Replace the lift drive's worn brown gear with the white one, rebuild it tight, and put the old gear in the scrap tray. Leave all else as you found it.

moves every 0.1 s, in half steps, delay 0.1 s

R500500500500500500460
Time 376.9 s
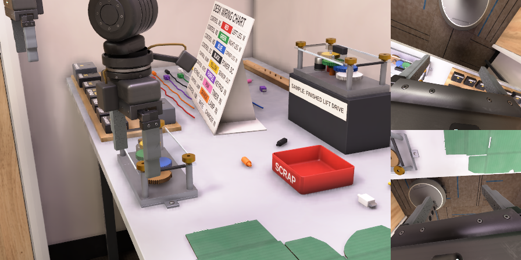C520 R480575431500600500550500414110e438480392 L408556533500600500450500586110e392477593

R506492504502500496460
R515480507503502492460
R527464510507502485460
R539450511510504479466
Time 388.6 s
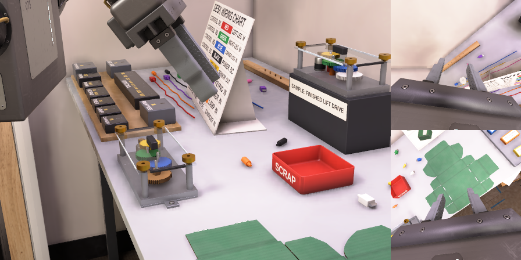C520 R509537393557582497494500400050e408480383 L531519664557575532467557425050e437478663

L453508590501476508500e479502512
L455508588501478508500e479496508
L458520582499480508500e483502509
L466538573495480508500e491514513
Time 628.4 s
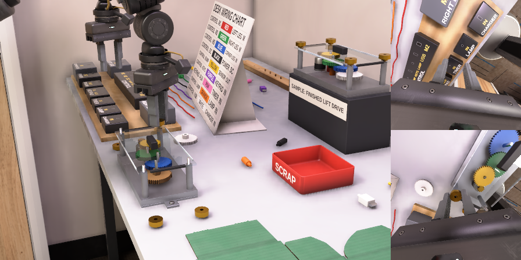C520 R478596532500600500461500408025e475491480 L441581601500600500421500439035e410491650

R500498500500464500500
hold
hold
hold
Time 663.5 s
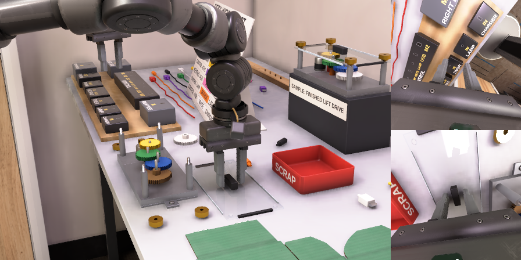C520 R517614489500600500406500465032e482516447 L441581601500600500421500439035e409491650

R496448502
R490434505500502500500
R486428505500504500500
R482428505500504500500
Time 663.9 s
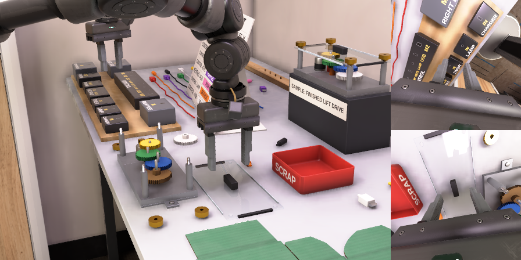C520 R516603490500600500406500466060e481510446 L441581601500600500421500439035e409491650

R477436510500504500500
R469448514500504500500
R458466525500506500500
R447486534498506502500
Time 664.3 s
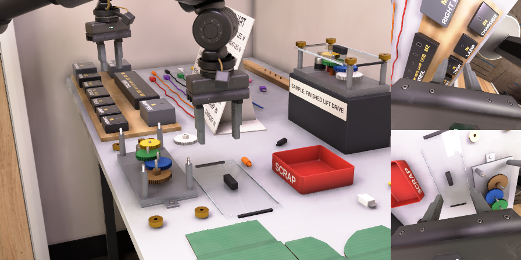C520 R511591492501600501405501469060e478502444 L441581601500600500421500439035e409491650

R441498541498506502500
R439502539500506500500
R439502539500506500500
R437500537500506500500e502490520
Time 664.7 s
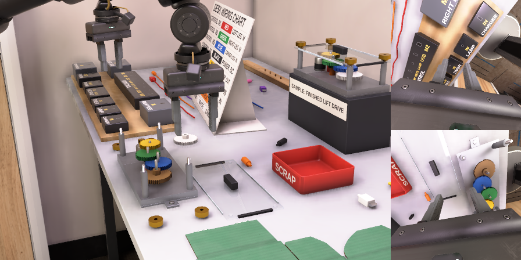C520 R499590500501600500404501474060e478501446 L441581601500600500421500439035e409491650

R437498539500506502500
R437498539500506502500
R437500539500506502500
R439502537500506500500
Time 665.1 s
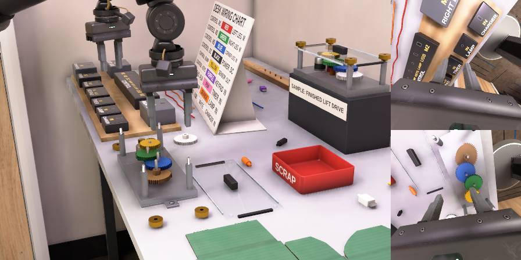C520 R484590509500600500402500478060e479499452 L441581601500600500421500439035e409491650

R444516532502506500500
R454532526502506500500
R473540514
R492536505
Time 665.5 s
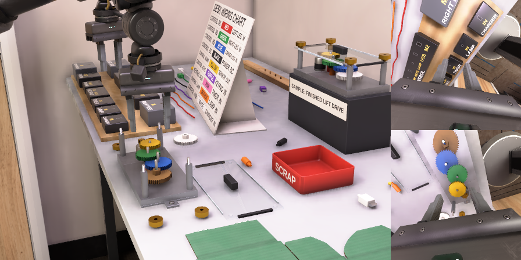C520 R475595514501600500402501482060e480502458 L441581601500600500421500439035e409491650

R500522500
hold
hold
hold
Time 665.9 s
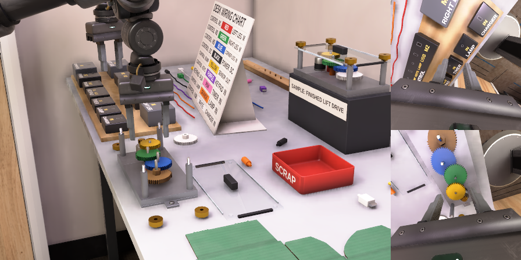C520 R475598514500600500402500482060e481504459 L441581601500600500421500439035e409491650

hold
hold
R500502500500500500496
R500506500
R500512502
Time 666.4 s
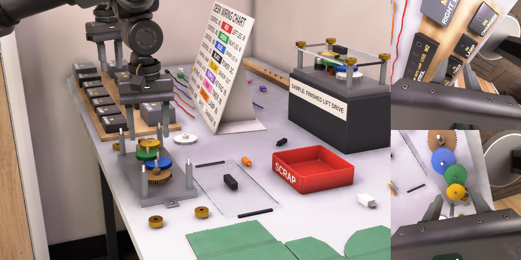C520 R475598514500600500402500482060e481504459 L441581601500600500421500439035e409491650

R502516502
R502516502
R500516500
R498514500
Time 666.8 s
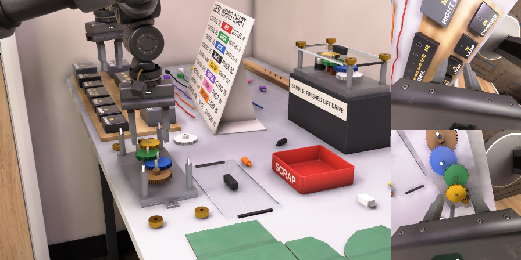C520 R475602515500600500402500482056e482507460 L441581601500600500421500439035e409491650

R498510500
hold
R500502500
R500500500500500500495e498494502
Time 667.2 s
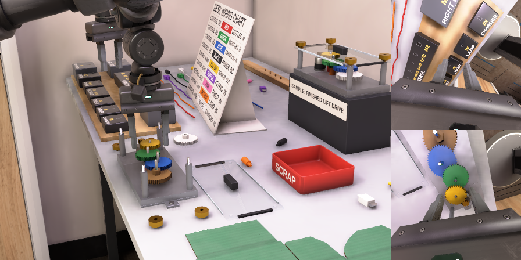C520 R475603515500600500402500482056e482508460 L441581601500600500421500439035e409491650

hold
hold
R498500500500500500495
hold
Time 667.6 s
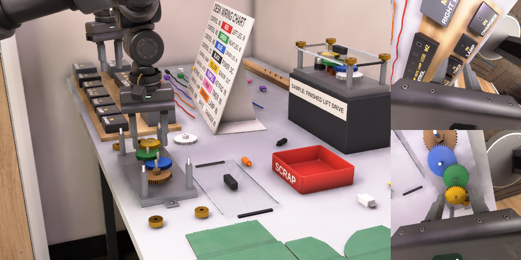C520 R475603515500600500402500482047e482508460 L441581601500600500421500439035e409491650

R500500498500500500495
hold
R500500500500500500495
hold
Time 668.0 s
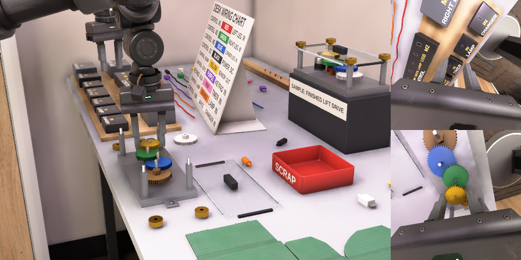C520 R475603515500600500402500482042e482508460 L441581601500600500421500439035e409491650

R500500500500500500495
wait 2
R500498500
R500496500
R500494500
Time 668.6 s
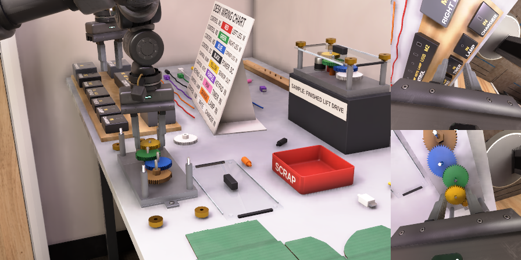C520 R475603515500600500402500482042e482508460 L441581601500600500421500439035e409491650

R500492500
R500490500
R500490502
R500490502
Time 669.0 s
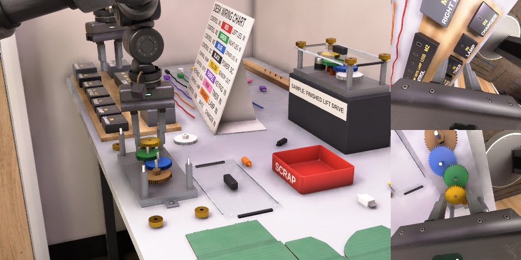C520 R475601515500600500402500482042e482506460 L441581601500600500421500439035e409491650

R500488500
R500488500
R498488500
R500488500
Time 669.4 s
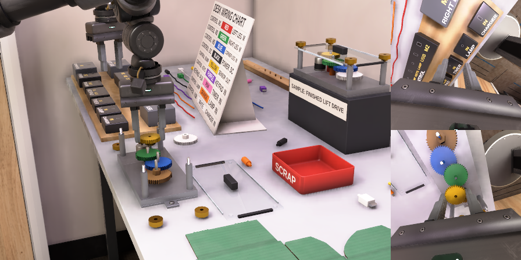C520 R475599515500600500402500482042e481505459 L441581601500600500421500439035e409491650

R500488498
R500490498
R500490500
R500490500
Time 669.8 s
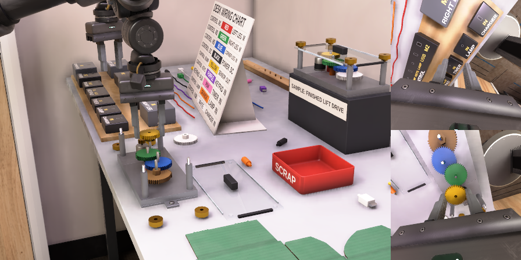C520 R475597515500600500402500482042e481503459 L441581601500600500421500439035e409491650

R500488500
R500490500
R500492500
hold
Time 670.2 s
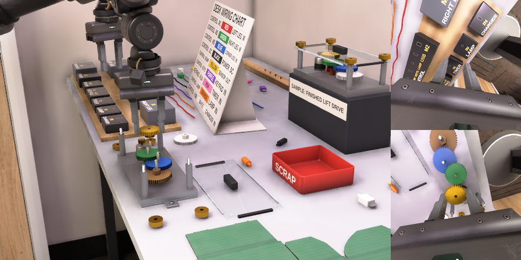C520 R475595515500600500402500482042e480502459 L441581601500600500421500439035e409491650

hold
hold
R502486502500498500500
R508474503500494500500
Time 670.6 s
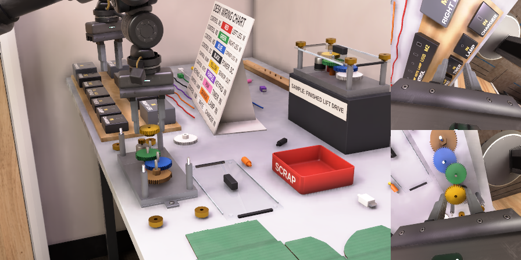C520 R475594515500600500402500482042e480502458 L441581601500600500421500439035e409491650

R525474512500486500500
R544484521500480500500
R556494528498476500500
R560500529500474500500e501496532
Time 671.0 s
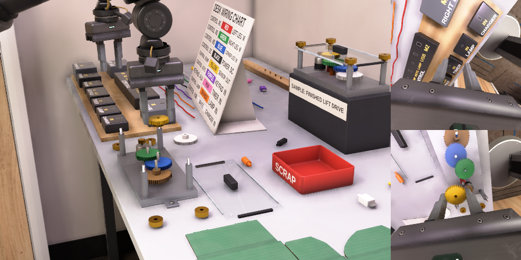C520 R483590518500600500405500469042e480499461 L441581601500600500421500439035e409491650

R560502529500472500500
R558502530500472498500
R556504530500474498500
R556504530502474498500
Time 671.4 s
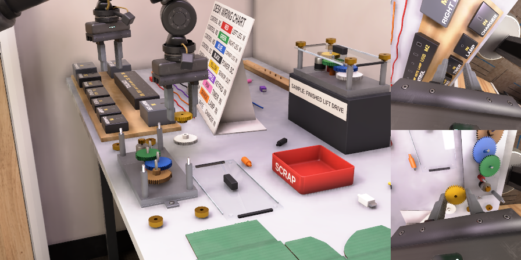C520 R493591524500600500412500453042e480499467 L441581601500600500421500439035e409491650

R560504529502472500500
R560502529500474500500
R560502529500474498500
R558504530500474498500
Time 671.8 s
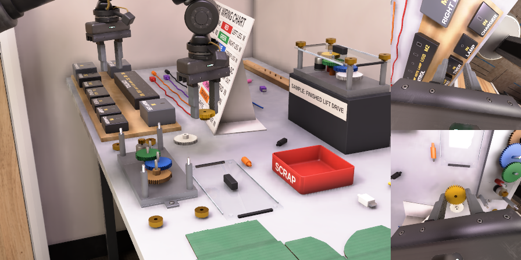C520 R507591531499600500423500436042e479501479 L441581601500600500421500439035e409491650

R552520524500478498500
R544536523500482500500
R538548519500484500500
R531550518500486498500
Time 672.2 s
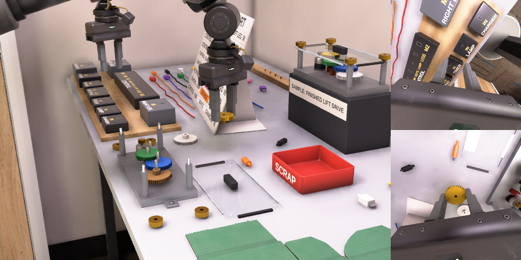C520 R516596535499600500432499426042e479505488 L441581601500600500421500439035e409491650

R519556509
R506560504
R500552498
R500540500
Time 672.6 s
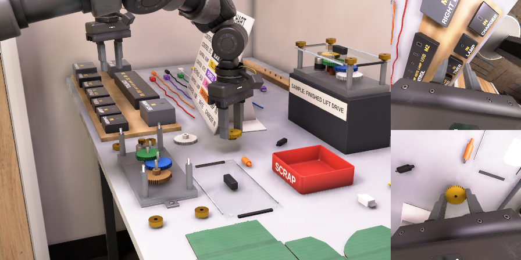C520 R519608537500600500436500423042e479514494 L441581601500600500421500439035e409491650

R500520500
hold
hold
hold
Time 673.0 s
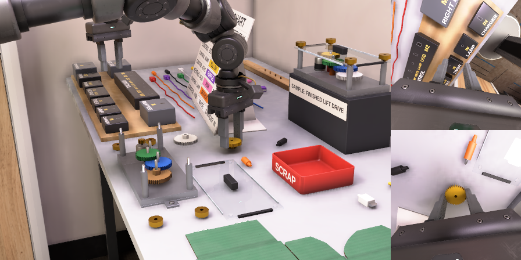C520 R519612537500600500436500423042e480518494 L441581601500600500421500439035e409491650

R500500498
hold
R500500500
R500502500
hold
